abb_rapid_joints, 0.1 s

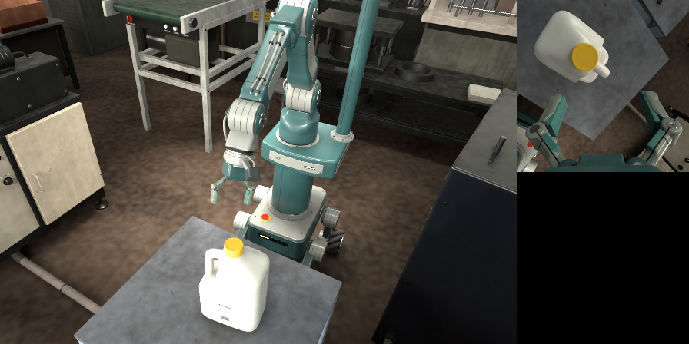R joints -4 26 92 0 37 137, 629 41 377, 42 2 -91, 67 -68 29, 70. Camera 1160 332 935, -73 -31 -61, -42 91 4
MoveAbsJ [-3.8,26.1,92.5,-0.4,36.7,136.9], vmax, fine, tool0;
g_MoveTo 69.8;

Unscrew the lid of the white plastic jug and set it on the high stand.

MoveAbsJ [-4.6,36.0,78.5,0.1,54.6,133.2], vmax, fine, tool0;
